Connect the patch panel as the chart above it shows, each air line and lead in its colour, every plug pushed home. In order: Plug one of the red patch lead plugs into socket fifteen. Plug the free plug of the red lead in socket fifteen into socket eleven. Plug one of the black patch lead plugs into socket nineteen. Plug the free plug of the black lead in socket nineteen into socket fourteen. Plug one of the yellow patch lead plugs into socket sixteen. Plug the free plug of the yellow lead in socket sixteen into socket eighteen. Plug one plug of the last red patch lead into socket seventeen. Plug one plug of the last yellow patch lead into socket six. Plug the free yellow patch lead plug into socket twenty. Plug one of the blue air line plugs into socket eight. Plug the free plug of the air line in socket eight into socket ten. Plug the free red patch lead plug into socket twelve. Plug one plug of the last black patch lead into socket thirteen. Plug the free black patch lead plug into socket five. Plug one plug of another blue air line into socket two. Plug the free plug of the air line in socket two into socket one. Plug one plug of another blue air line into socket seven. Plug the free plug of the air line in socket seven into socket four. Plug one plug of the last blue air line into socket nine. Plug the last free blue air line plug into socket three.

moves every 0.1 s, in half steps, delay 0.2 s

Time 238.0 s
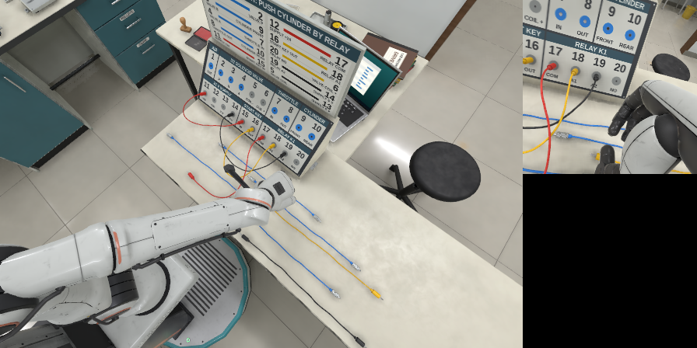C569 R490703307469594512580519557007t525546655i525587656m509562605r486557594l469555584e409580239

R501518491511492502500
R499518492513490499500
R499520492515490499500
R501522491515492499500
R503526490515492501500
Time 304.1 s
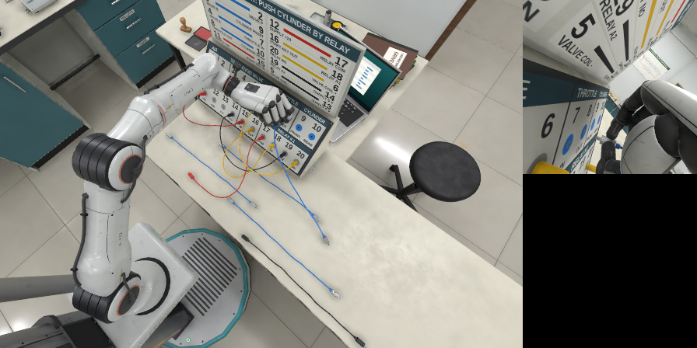C569 R506681361543582461582447478000t525552654i526579657m509564588r486561579l468560572e416611296

R509502507500500500500
R507502506
R503502503
hold
hold
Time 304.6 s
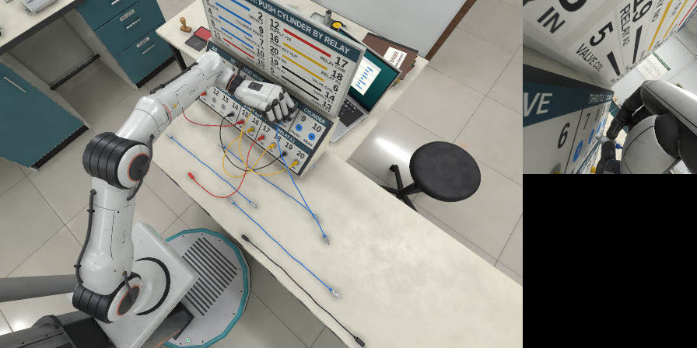C569 R508683363542582461582447478000t525552654i526579657m509564588r486561579l468560572e417615298

hold
R501498497
hold
hold
hold
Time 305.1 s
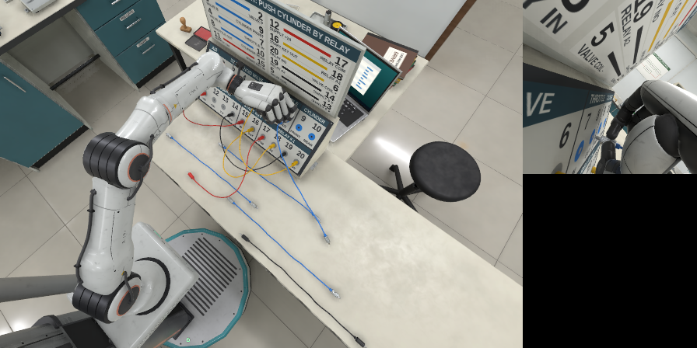C569 R508683363543582461582447478000t525552654i526579657m509564588r486561579l468559572e417614298

hold
Rt501508496i502492495m500500501l501500501
R502498499t501510495i502490494
R503500501t501511495i502489494
hold
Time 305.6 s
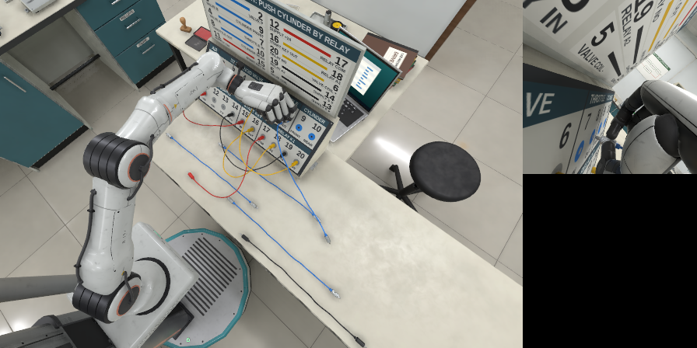C569 R508683363543582461582447478000t525552654i526579657m509564589r486561579l469560572e417615298

R502500499
R502500499
R502502499
R502500499
R503498501
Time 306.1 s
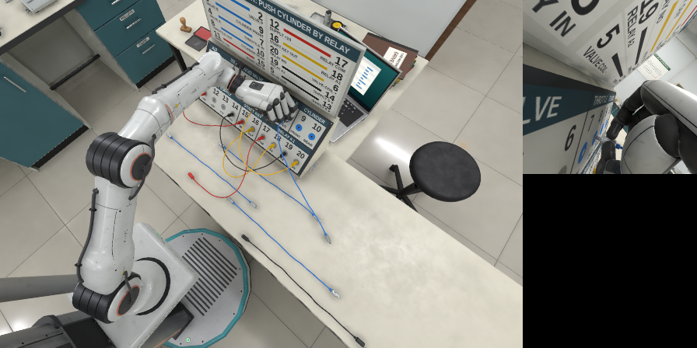C569 R509683364543582461582447478000t525552655i526579657m509564589r486561579l469560572e417616299

R503500501
Rt501514494i502487493
Rt502516492i503485491
Rt503519491i504482490
Rt503521489i504480488
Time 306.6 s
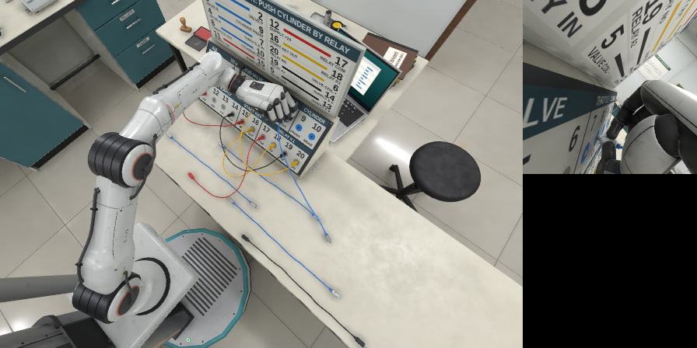C569 R509684364543582461582447478000t525552655i526579657m509564589r486561579l469560572e418616300

Rt503523487i505478486
Rt503524486i505477485
hold
R502498499
R503498501
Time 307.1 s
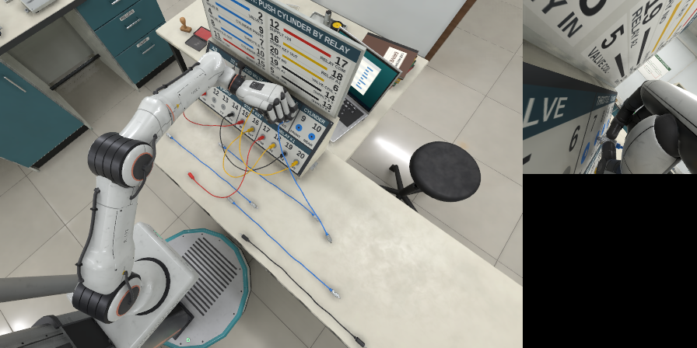C569 R509684364543582461582447478000t525553655i526579657m509564589r486561579l469560572e418616300

R503498503
R503498503
R503500503
R503500503
R503500503
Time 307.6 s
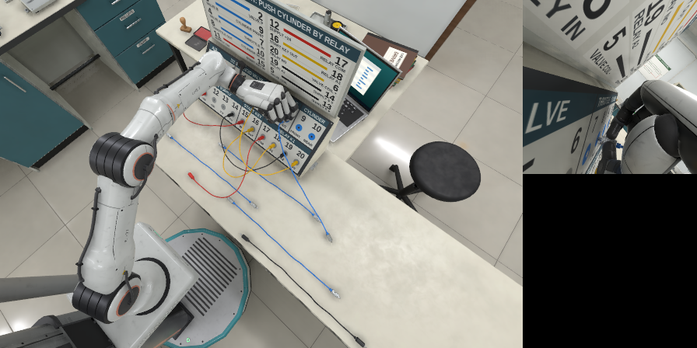C569 R509684365542582461582447477000t524553655i526579657m509564589r486561579l469560572e418617300

R503502503
R503502503
R503502503
R503502503
R504502505
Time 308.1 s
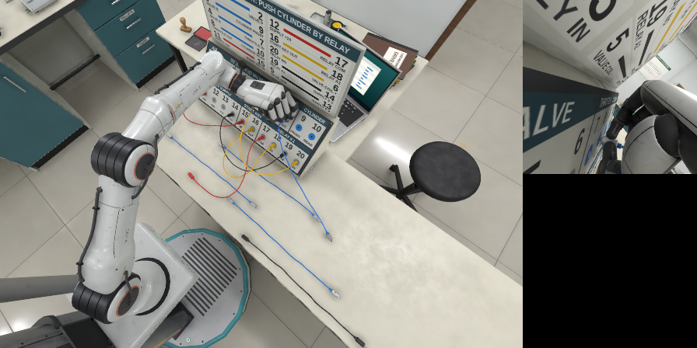C569 R509684365543582461581447477000t523553654i526579657m509564589r486561579l469560572e418618301

R504504505
R505504502t506523487
R503504503
hold
R503504503
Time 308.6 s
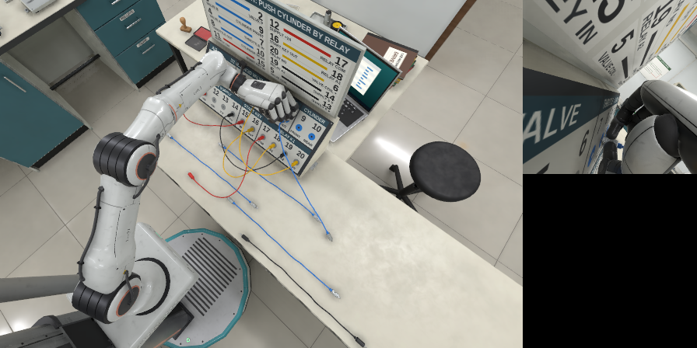C569 R510685366543582461581447477000t523553654i526579657m509564589r486561579l469560572e418619301

hold
R505506502
hold
hold
hold
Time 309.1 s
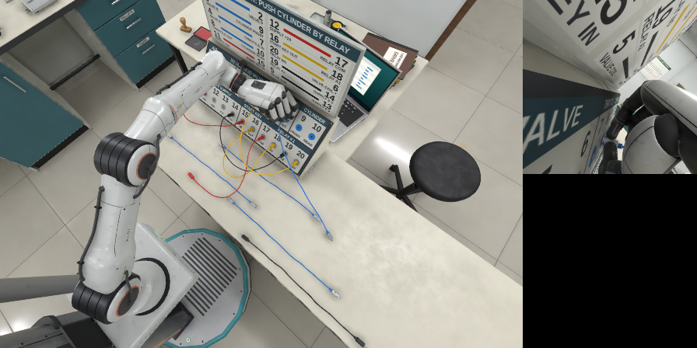C569 R510685366543582461581447477000t522553654i526579657m509564589r486561579l469560572e419619301

Rt508524487
hold
hold
hold
R505504502
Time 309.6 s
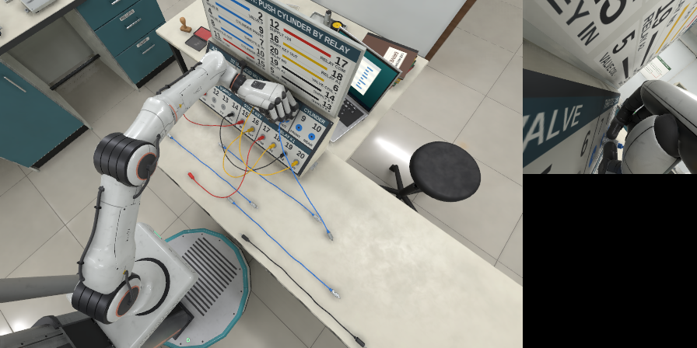C569 R510685366543582461581447477000t522553654i526579657m509564589r486561579l469560572e419619301

R504502500
R502502499
R501500497
R500498496
hold
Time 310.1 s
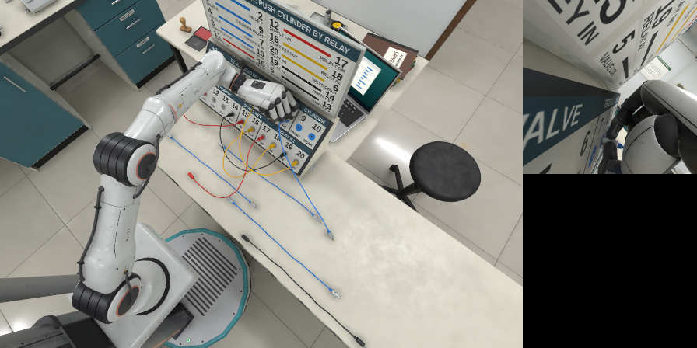C569 R510685366543582461581447478000t523553655i526579657m509564589r486561579l469560572e418619301

R500498496
hold
Rt507522488i504479487
Rt506518491i503483490m500501498r500501498l500501499
Rt506514493i502487492m500501497l500501498
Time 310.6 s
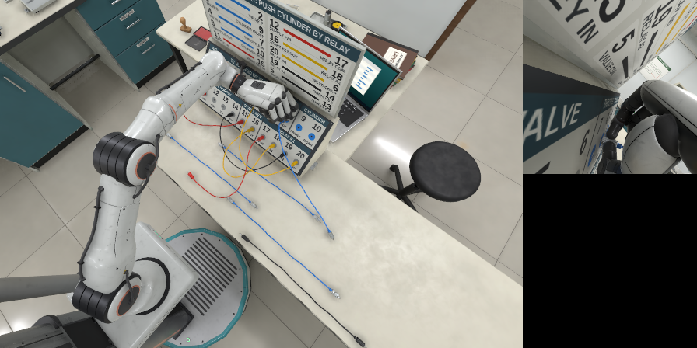C569 R510685366543582461582447478000t524553655i526579657m509564589r486561579l469560572e418618301

Rm500501498l500500499
Rt504516492i499484490m500500501
Rt505519490i503483489m500499502r500500501l501499501
Rt505521489i504481488
Rt505523488i503478486
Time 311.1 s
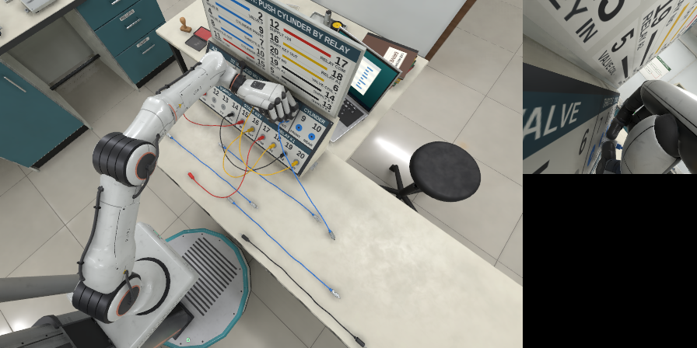C569 R510685366543582461582447478000t525552655i526579657m509565588r486562578l468560571e418618301

Rt505524486i499476483
Rt507524486i503476484
Rt507522488i504479486
Rt507518490i504483489
Rt506521489i504481488
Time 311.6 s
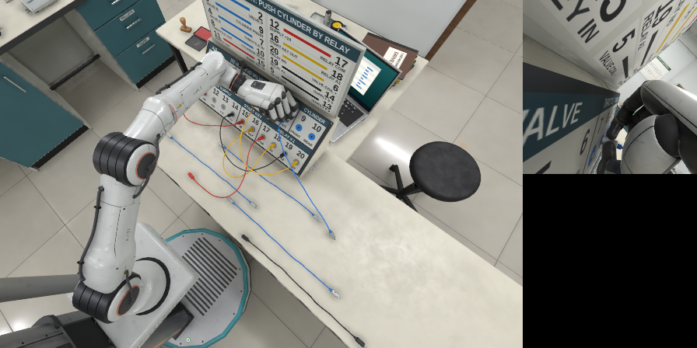C569 R510685366543582461582447478000t524553655i526579657m509564589r486562579l469559572e418619301

Rt507523487i505479486
Rt507524486i505478485
hold
hold
hold
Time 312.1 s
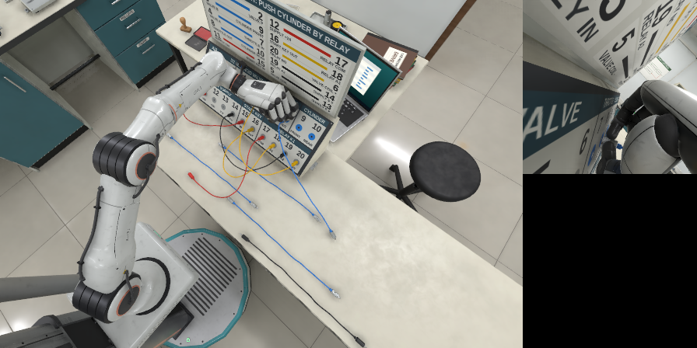C569 R510685366543582461582447478000t525553655i526579657m509564589r486562579l469559572e418618301

hold
hold
hold
hold
hold
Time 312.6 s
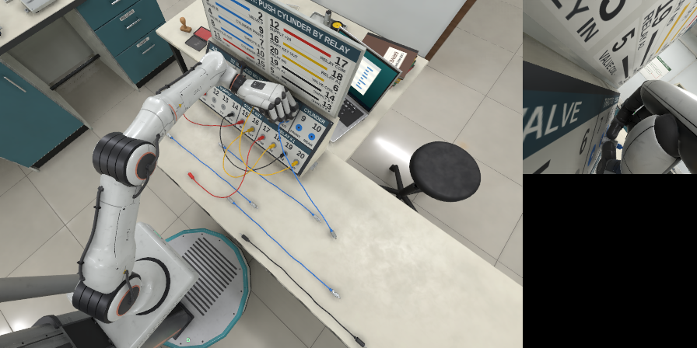C569 R510685366543582461582447478000t525553655i526579657m509564589r486562579l469559572e418618301

hold
hold
hold
hold
hold
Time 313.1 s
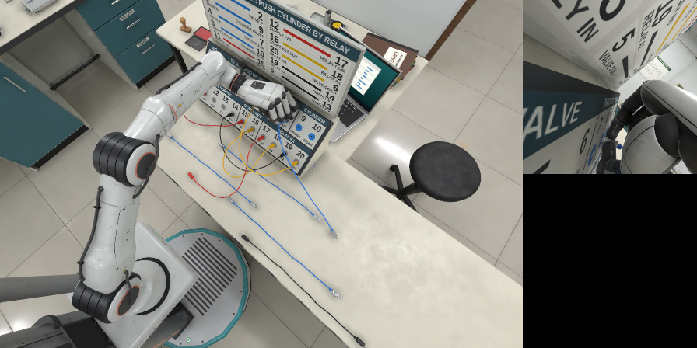C569 R510685366543582461582447478000t525553655i526579657m509564589r486562579l469559572e418618301

hold
hold
R500496496
R500496494
R498494494
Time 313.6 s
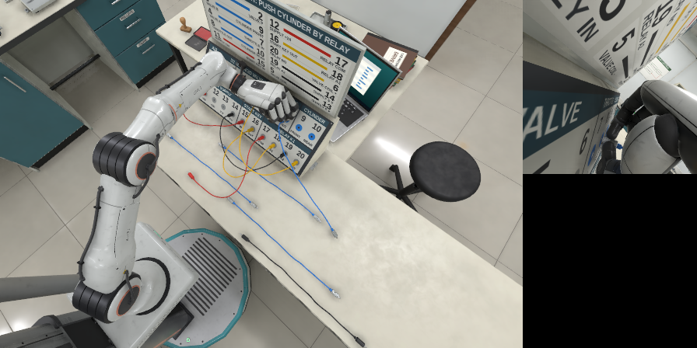C569 R510685366543581461582447478000t525553655i526579657m509564589r486562579l469559572e418618301

hold
hold
hold
hold
hold
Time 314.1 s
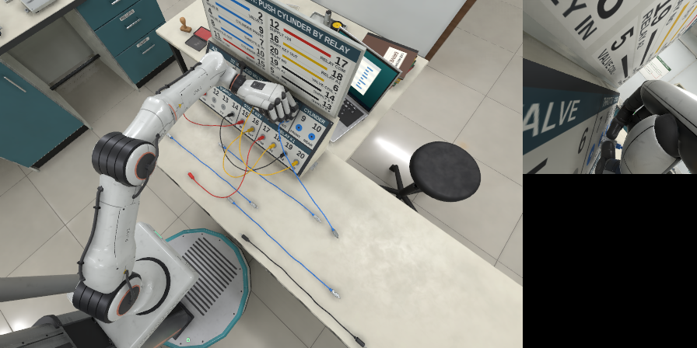C569 R510685365543581461582447478000t526553655i526579657m509564589r486562579l469559572e418618301

hold
hold
hold
hold
hold
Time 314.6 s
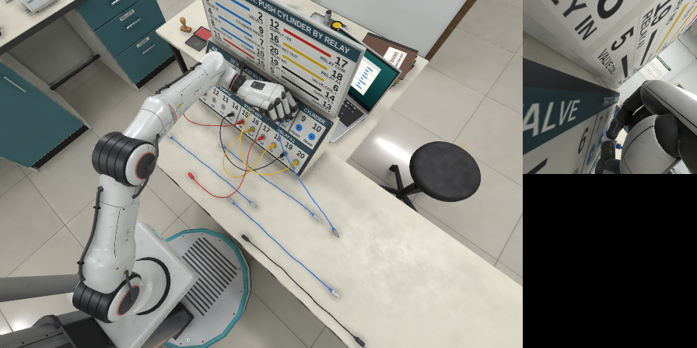C569 R510685365543581461582447478000t526553655i526579657m509564589r486562579l469559572e418618301

hold
hold
hold
hold
hold
